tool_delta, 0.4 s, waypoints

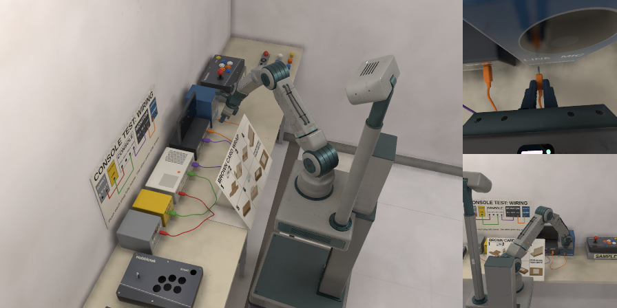R -28 1450 1640, -38 92 11, 28 0 96, 11. Base. Camera 1505, 1 72 69, 100 -1 0

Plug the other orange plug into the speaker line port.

R504500503500500500494 B500500500
